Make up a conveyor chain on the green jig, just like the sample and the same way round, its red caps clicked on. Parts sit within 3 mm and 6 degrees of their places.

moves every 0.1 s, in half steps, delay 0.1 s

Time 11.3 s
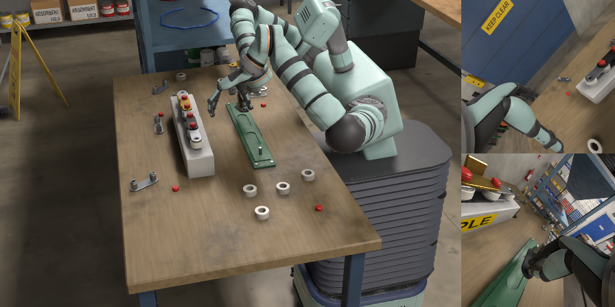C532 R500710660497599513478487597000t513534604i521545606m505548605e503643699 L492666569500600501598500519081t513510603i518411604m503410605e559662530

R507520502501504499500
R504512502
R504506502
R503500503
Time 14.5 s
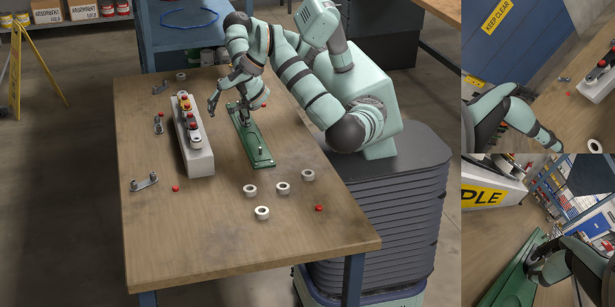C532 R501724659503599515481486597022t512523605i521557605m505559605e498653695 L492666569500600501598500519081t513510603i518411604m503410605e559662530

hold
Ri500499500
R501496501
R501492501
R501472501
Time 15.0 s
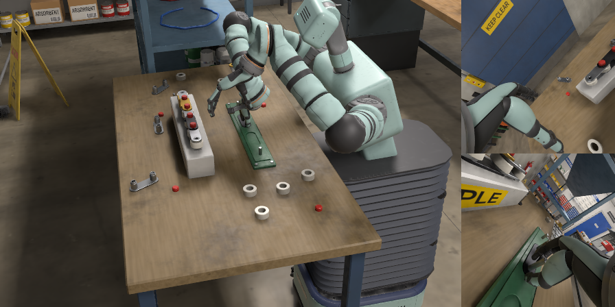C532 R501724659503599515481486597025t512521605i520558605m506558605e498653695 L492666569500600501598500519081t513510603i518411604m503410605e559662530

R500450503
R497442508500506500500
R490442515497514500500
R475452523496524501500
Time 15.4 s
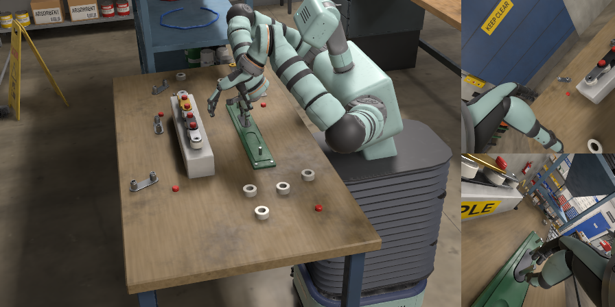C532 R501715660504599515483486598025t512521605i520558605m506558605e502647697 L492666569500600501598500519081t513510603i518411604m503410605e559662530

R465464530496532501500
R462472536496536501500
R461476537496536501500t500499500
R461478537496536501500
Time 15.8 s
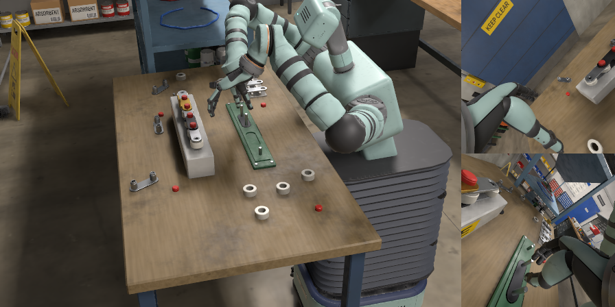C532 R494707665506599510505490599025t512521605i520558605m506558605e504642705 L492666569500600501598500519081t513510603i518411604m503410605e559662530

R464480537496536504500i500501500e504496524
R464480537496536504500e504496519
R462480536496536504500m500501500
R462482533496536504500
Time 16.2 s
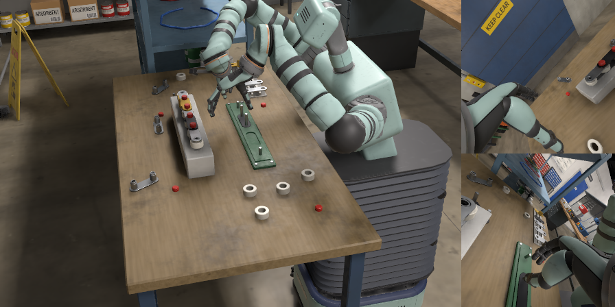C532 R485703673507600504532494594026t512520605i520558605m506558605e504641712 L492666569500600501598500519081t513510603i518411604m503410605e559662530

R461486534497538503500
R462488536498536504500
R462486536497536506500
R462488536497536506500
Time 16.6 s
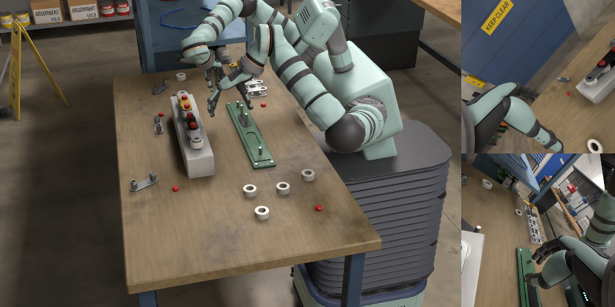C532 R476700680505600500558497582026t512520605i520559605m506559605e504642716 L492666569500600501598500519081t513510603i518411604m503410605e559662530

R464490537497536506500t501499500i500501500
R462492536497536506500
R462494536498536504500
R464494534500536506500
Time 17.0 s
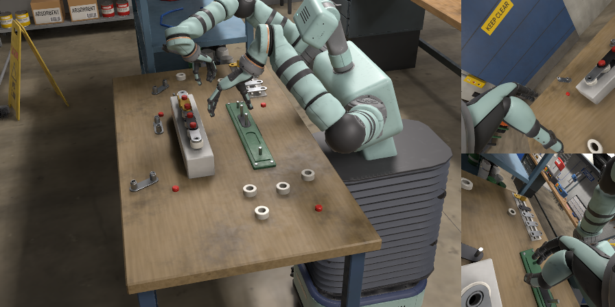C532 R467698687501600496578502562027t513519605i520559605m506559605e503644719 L492666569500600501598500519081t513510603i518411604m503410605e559662530

R464496534498536507500m500501500
R464498534498536507500
R464502534500538506500
R465504536500536506500
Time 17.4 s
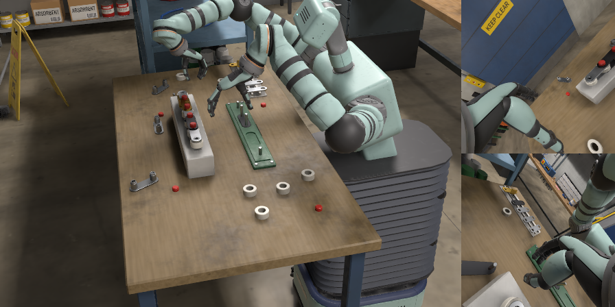C532 R458697694496600495592505538028t513519605i520560605m506560605e501647721 L492666569500600501598500519081t513510603i518411604m503410605e559662530

R465506536501536507500t500499500
R465508533501536507500
R464514531500536506500i500501500
R465520533500536506500
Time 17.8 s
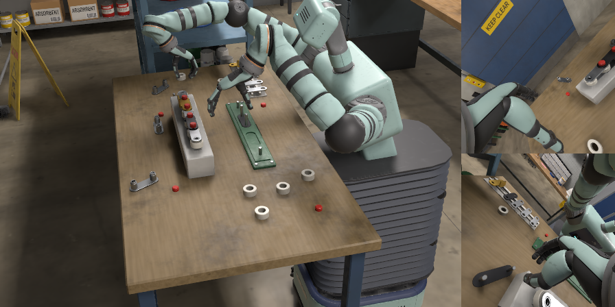C532 R449699702491600497599509510029t513519605i520560605m506560605e498653721 L492666570500600501598500519081t513510603i518411604m503410605e559662530

R467526532503534506500
R472536526503530506500
R480544522503524506500
R487542515501516504500
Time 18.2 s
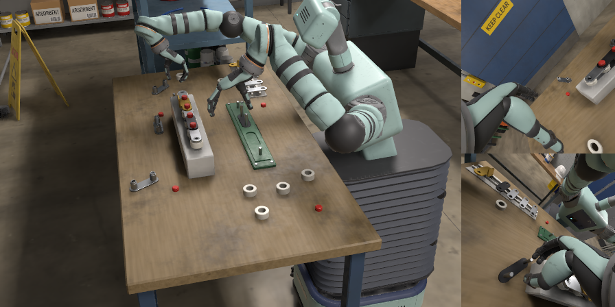C532 R441706708488599501598512485029t513518605i520561605m506560605e493662720 L492666570500600501598500519081t513510603i518411604m503410605e559662530

R494536508500510503500
R503528503
R507520502
hold
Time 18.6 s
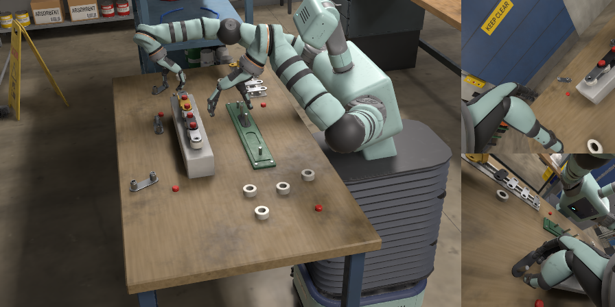C532 R438714710486599502596514476029t513518605i520561605m506560605e492668722 L492666570500600501598500519081t513510603i518411604m503410605e559662530

hold
R506498500500500500500
hold
hold
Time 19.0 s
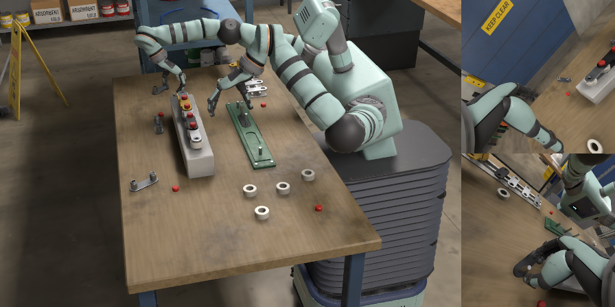C532 R438716710486599502596514476029t513518605i520561605m506560605e492668722 L492666570500600501598500519081t513510603i518411604m503410605e559662530

hold
hold
R510498499
R510500499
hold
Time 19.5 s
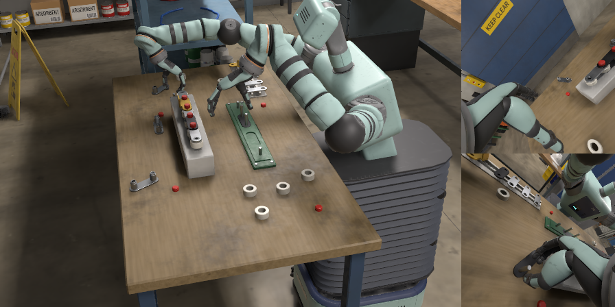C532 R438716710486599503596514476029t513518605i520561605m506560605e492668723 L492666570500600501598500519081t513510603i518411604m503410605e559662530

hold
hold
R508504500500504500500t500504500i500496500m500497500
R508512500500506500500i500498500m499498500
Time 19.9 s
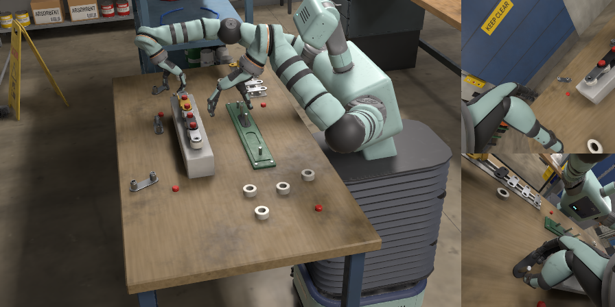C532 R438716710486599503596514476029t513518605i520560605m506560605e492668723 L492666570500600501598500519081t513510603i518411604m503410605e559662530

R506524500t500502500
R504534499t500502500i500499500m500499500
R504534499t500506498i500497499m500497499
R506528500t500501500i500499500m500499500
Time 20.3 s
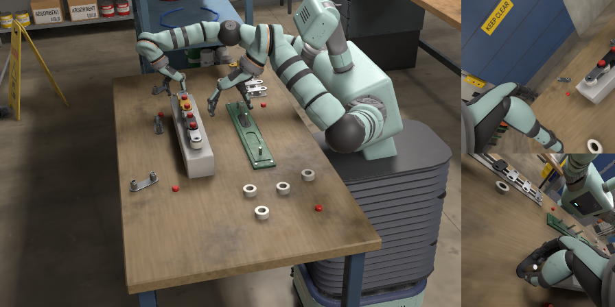C532 R439722710486599503596514474023t513522605i520558605m505558605e492671726 L492666570500600501598500519081t513510603i518411604m503410605e559662530

R507522502t500499500i500499500
R507514502
R506506500
hold
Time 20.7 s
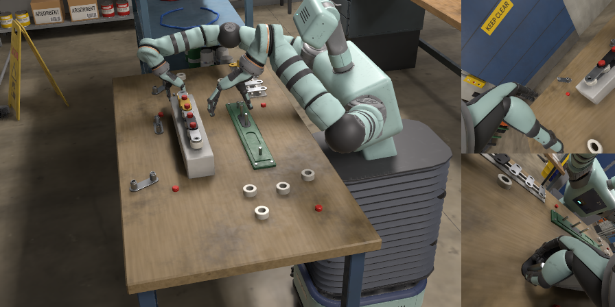C532 R439727710486599503596514474022t513523604i520556605m505557605e491673727 L492666570500600501598500519081t513510603i518411604m503410605e559662530

hold
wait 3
R503496500
hold
hold
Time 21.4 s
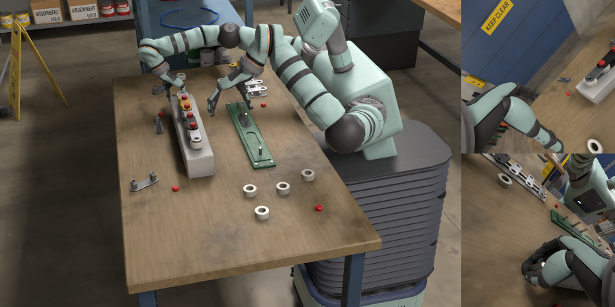C532 R439727710486599503595514474022t513522604i520556605m505557605e491674727 L492666570500600501598500519081t513510603i518411604m503410605e559662530

hold
Rt500504500i500496500m500496500
hold
Rt500504500i500496500m500495500
Rt500504500i500496500m500495500
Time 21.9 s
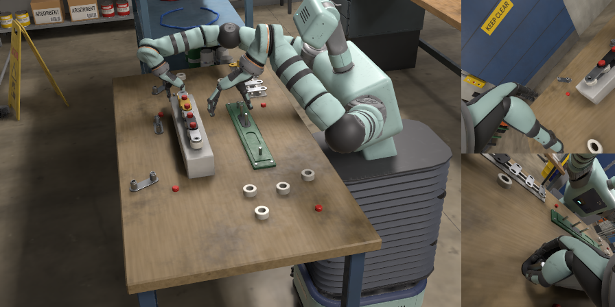C532 R439727710486599503595514474015t513525604i520553605m505553605e491674727 L492666570500600501598500519081t513510603i518411604m503410605e559662530

Ri500496500m500495500
Rt500503500i500496500m500495500
Rt500504500i500496500m500495500
Rt500499500i500495500m500495500
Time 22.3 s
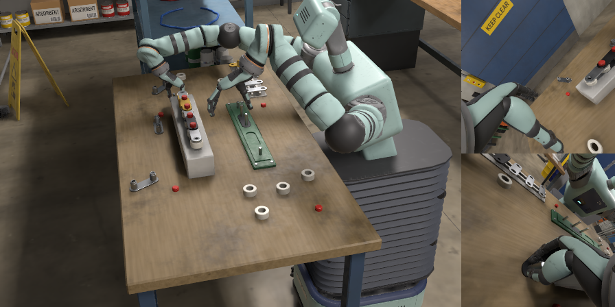C532 R439727710486599503595514474007t513528604i520549605m505548605e491674727 L492666570500600501598500519081t513510603i518411604m503410605e559662530

Ri500495500m500495500
Rt500501500i500498500m500499500
Rt500507498i499500499m500499499
Rt501512497i499499499m500498498
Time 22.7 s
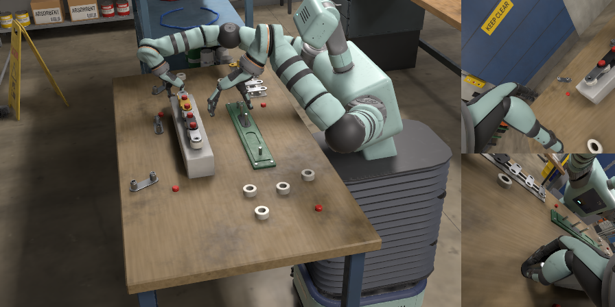C532 R439727710486599503595514474005t513527605i520545606m505544606e491674727 L492666570500600501598500519081t513510603i518411604m503410605e559662530

Ri499498499
Ri499496498m500497498
Ri499495498
Rt500507498
hold
R506486503
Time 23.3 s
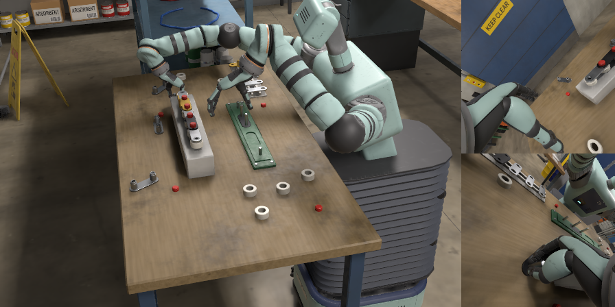C532 R439727710486599503596514474002t513531604i520547605m505544605e491674727 L492666570500600501598500519081t513510603i518411604m503410605e559662530

R506464503
R506444500
R507430496
R514420489
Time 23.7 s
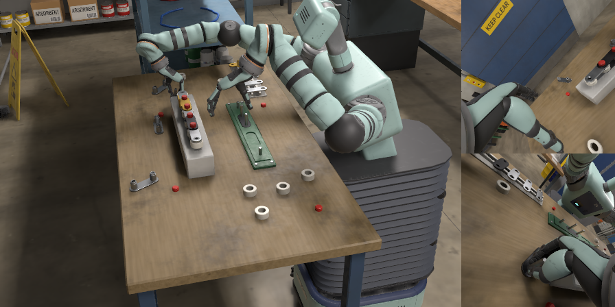C532 R439721710486599503595514474001t513532604i521547605m505544605e492670726 L492666570500600501598500519081t513510603i518411604m503410605e559662530

R520412478500500497500
R529410470499500496500i498493498m500497499
R541416462497500494500
R549424456499500493500
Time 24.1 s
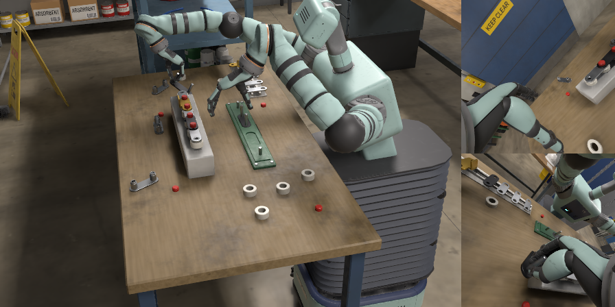C532 R441702706487599502596513474001t513532604i521547606m505544605e494660721 L492666570500600501598500519081t513510603i518411604m503410605e559662530

R554432452499500493500
R558442445497500491500e525448477
R560450438498500489500
R560460438498500489500
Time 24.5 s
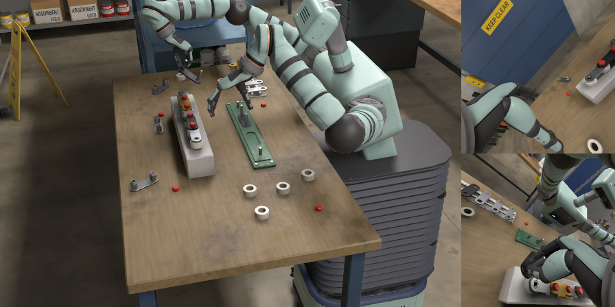C532 R452687695492600501596508474001t513532604i521547606m506544605e500648718 L492666570500600501598500519081t513510603i518411604m503410605e559662530

R555474445497500491500
R544490462497500494500
R530506477497500494500
R519512488
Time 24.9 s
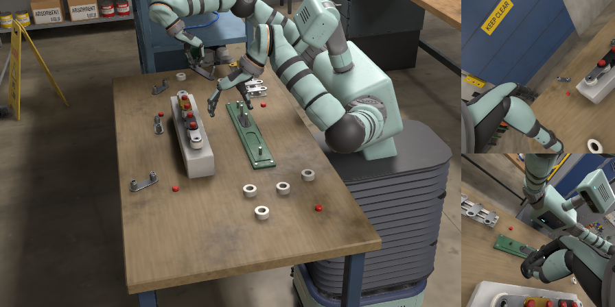C532 R463681683498600500597502474001t513532604i521547606m506544605e504643718 L492666569500600501598500519081t513510603i518411604m503410605e559662530

hold
hold
hold
hold
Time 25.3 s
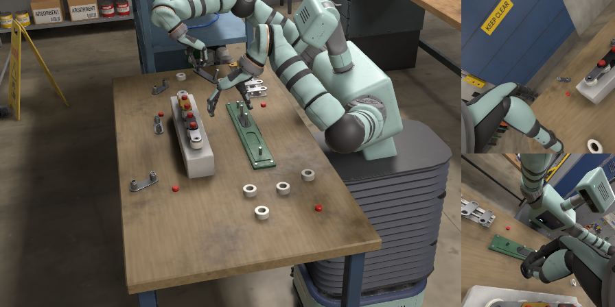C532 R464683682499600500597501474001t513532604i521547606m506544605e504644720 L492666570500600501598500519081t513510603i518411604m503410605e559662530

hold
hold
R504500502
Rt502506499i498492497
R504498502
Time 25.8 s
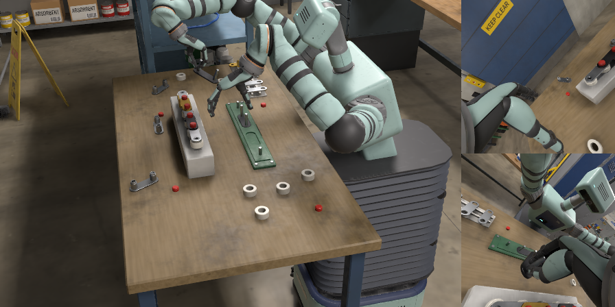C532 R464683682499600500597501474001t513532604i521547606m506544605e504644720 L492666569500600501598500519081t513510603i518411604m503410605e559662530

hold
hold
B499502503
B497509512
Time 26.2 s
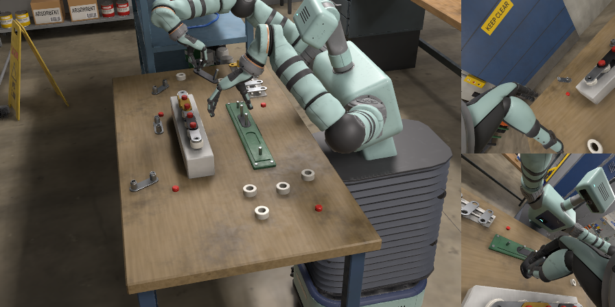C532 R464683682499600500597500474001t513532605i521547606m506544605e504644720 L492666570500600501598500519081t513510603i518411604m503410605e559662530

B493519524
B489529537
R512492486 B486538549
B483545559
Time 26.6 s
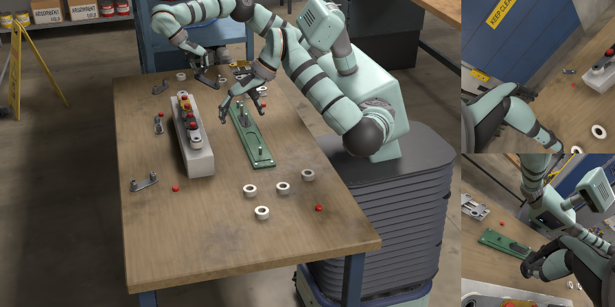C532 R467683666500600499598500481001t513532605i521547606m506544605e504644706 L502666556500600500597500526081t513510603i518411604m503410605e572662520

B480550566
B477555571
B476557574
B477557575
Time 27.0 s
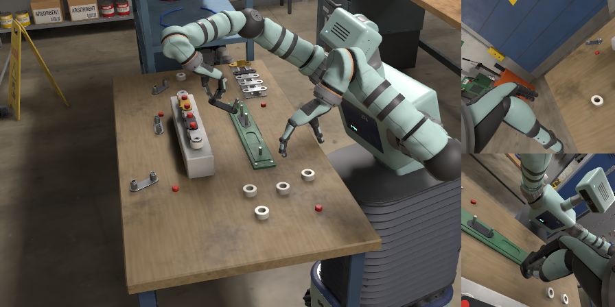C532 R482683619500600499600500500001t513532605i521547606m506544605e510644666 L538666518500600501590500544081t513510603i518411604m503410605e613662497

B478555573
B479552568
B481548561
B484541553
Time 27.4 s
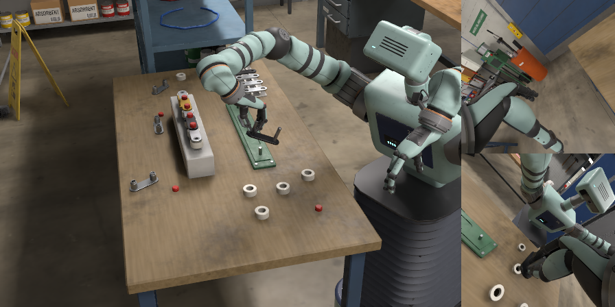C532 R510683570500600500597501522001t514532605i521547606m506544605e526644623 L587667484499600501578500563081t513510603i518411604m503410605e664662481

B487532543
B491523531
B495514518
hold
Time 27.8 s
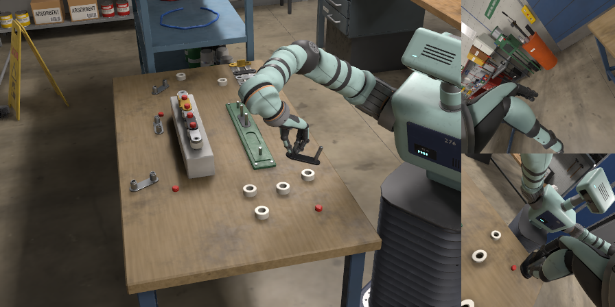C532 R532683545499600500594501535001t514532605i521547606m506544605e540644600 L620666470499600501569500573081t513510603i518411604m503410605e695662477

hold
hold
hold
hold
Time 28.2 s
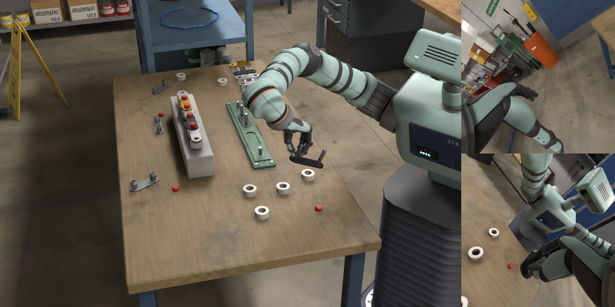C532 R532683544500600499593500536001t514532605i521547606m506544605e541644598 L620666470499600501568500573081t513510603i518411604m503410605e698662477

hold
Rt501506498m500499500
hold
hold
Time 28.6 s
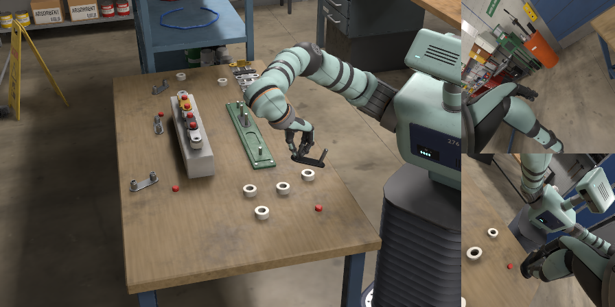C532 R533683544500600499593501536001t514532605i521547606m506544605e541644598 L621666470499600501568500573081t513510603i518411604m503410605e698662477

Rm499497499
R502498511500504500500
R496504531499512499500
R490510553500520497500
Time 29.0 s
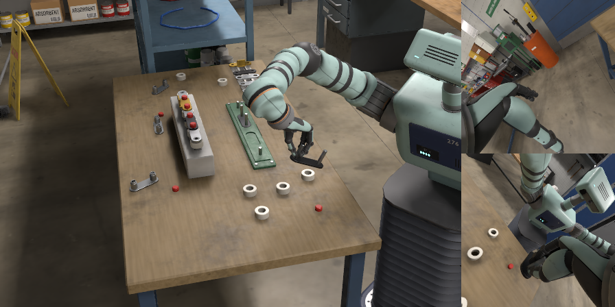C532 R532683544500600499594501535001t513532604i521547606m505544606e541644599 L621666470499600501568500573081t513510603i518411604m503410605e698662477

R487512573500530497500
R485514583499536496500
R483514587499536496500
R482514589499536496500e481534603
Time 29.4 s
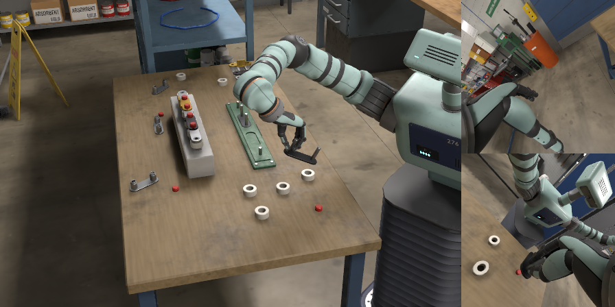C532 R529687558501600499599499514001t513532604i521547606m505544606e534646618 L621666470499600501568500573081t513510603i518411604m503410605e698662477

R480514587499536496500
R479516586499536496500
R479516586499536496500
R480516587499536496500
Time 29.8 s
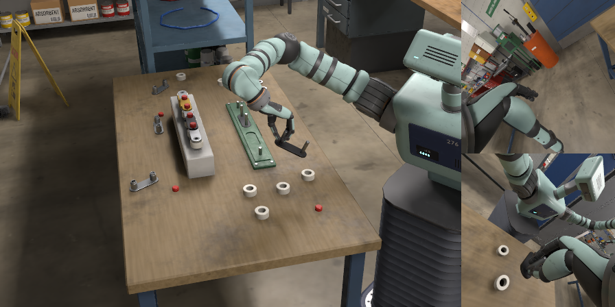C532 R524691577503600496599496487001t513532604i521547606m505544606e532654642 L621666470499600501568500573081t513510603i518411604m503410605e698662477

R480518587500536497500
R483520587500536497500
R483520584499536496500
R482520583497536497500
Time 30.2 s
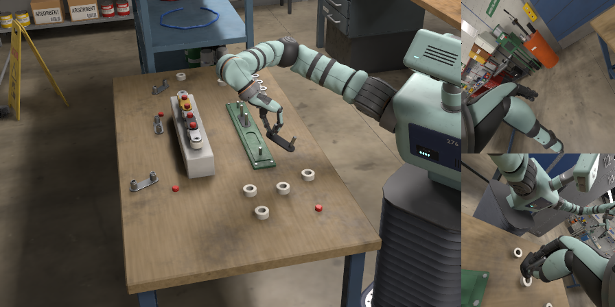C532 R519696595504600494591494460001t513532604i521547606m505544606e535666662 L621666470499600501568500573081t513510603i518411604m503410605e698662477

R481520584499536499500
R481520584499536499500
R481520581499536499500
R482520580499534499500
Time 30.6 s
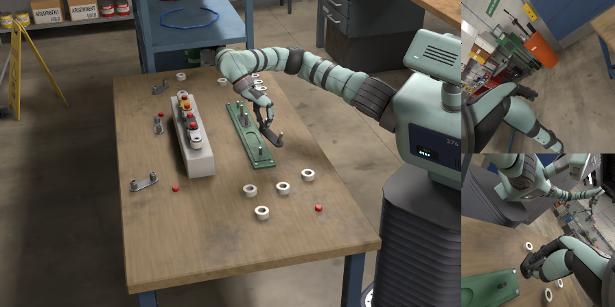C532 R514701613504599490576491436001t513532604i521547606m505544606e543679677 L621666470499600501568500573081t513510603i518411604m503410605e698662477

R482522577499532499500
R485522572499530499500
R487518565499528499500
R487516556499524501500
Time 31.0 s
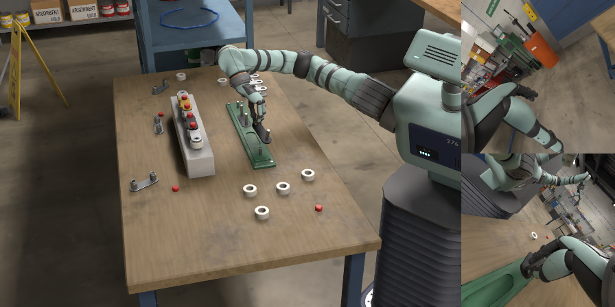C532 R510707630502599487558488419001t513532604i521547606m505544606e553686686 L621666470499600501568500573081t513510603i518411604m503410605e698662477

R490518548499520501500
R495520541500516500500
R496520531500512500500e515518508
R498518521500510500500
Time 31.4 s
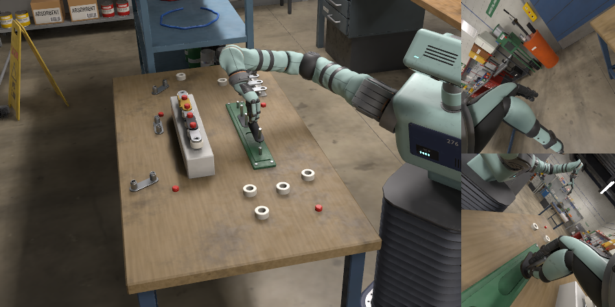C532 R507712641500599486544487411001t513532604i521547606m505544606e559689690 L621666470499600501568500573081t513510603i518411604m503410605e698662477

R498514513
R501508507500502500500
hold
R503496500
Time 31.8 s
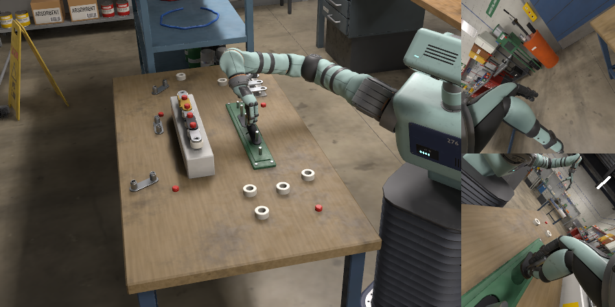C532 R506716644500599486540487409001t513532604i521547606m505544606e560692691 L621666470499600501568500573081t513510603i518411604m503410605e698662477

hold
hold
hold
hold
R503494497
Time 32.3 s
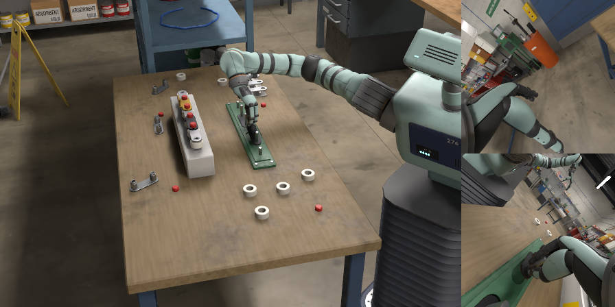C532 R506716644500599486540487409001t513532604i521547606m505544606e560692691 L621666470499600501568500573081t513510603i518411604m503410605e698662477

R503492497
hold
hold
hold
R503494497497504506500
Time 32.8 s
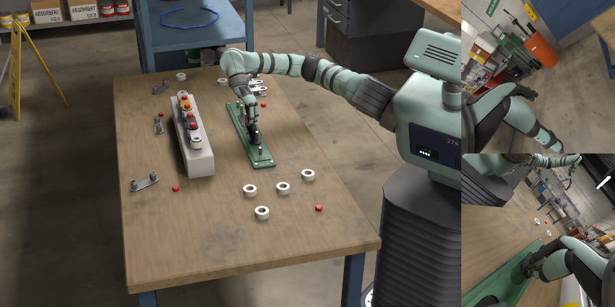C532 R506716644500599486540487409001t513532604i521547606m505544606e560692691 L621666470499600501568500573081t513510603i518411604m503410605e698662477

R503492494497506508500
R502496496498504507500e506498503
R501502499
R503504497
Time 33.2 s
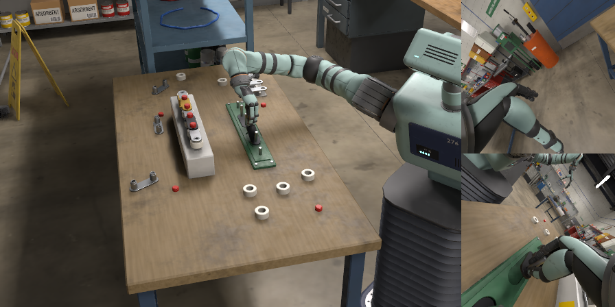C532 R505716643495599484537487408001t513532604i521547606m505544606e562693691 L621666470499600501568500573081t513510603i518411604m503410605e698662477

R503502497
R503508503e501492501
R503514506
R503516506
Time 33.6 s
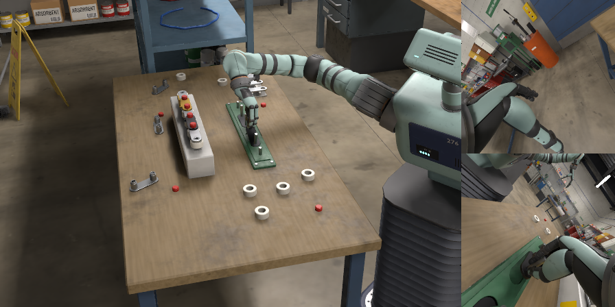C532 R505718643495599484537487408001t513531605i520546606m505544606e562692692 L621666470499600501568500573081t513510603i518411604m503410605e698662477

R503516506e501490501
R501514507
R501510507
R501504504
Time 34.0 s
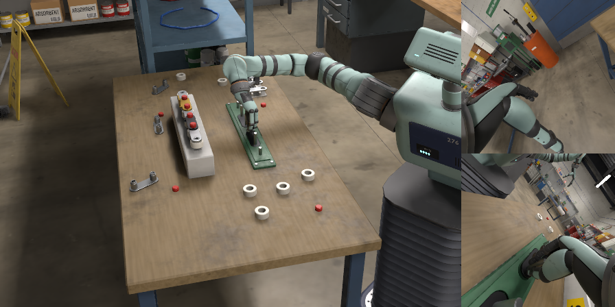C532 R505722644495599484537487408001t513531605i520546605m505543605e564691692 L621666470499600501568500573081t513510603i518411604m503410605e698662477

hold
hold
R503496500t500505498i498495498m500499499
Rt500502499i499498499m500500499e496488498
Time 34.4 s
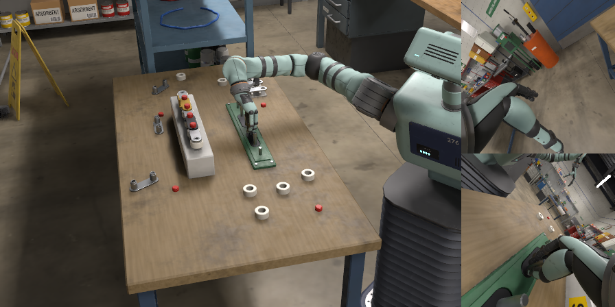C532 R505723644495599484537487408001t513531605i520546605m505543605e564691692 L621666470499600501568500573081t513510603i518411604m503410605e698662477

Rt500499500i500501500m500501500
Rt500499500i500501500m500502500
Rt500498500i500502500m500502500
Rt500498500i500502500m500503500
Rt500495500i500506500m500508501
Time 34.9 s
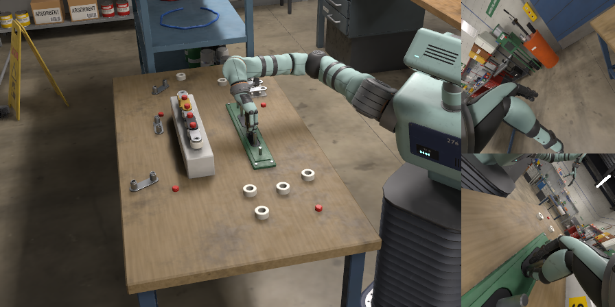C532 R505723644495599484537487408005t513529605i520548606m505544605e564690693 L621666470499600501568500573081t513510603i518411604m503410605e698662477

Rt500491500i500511499m500515500
Rt500494500i500508500m500512500
Rt500496500m501506500
hold
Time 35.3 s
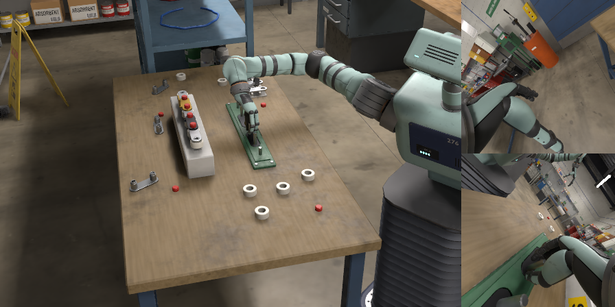C532 R505723644495599484537487408022t513522605i520557605m505557605e564690693 L621666470499600501568500573081t513510603i518411604m503410605e698662477

hold
hold
Re496488498
R503490500
R503470500
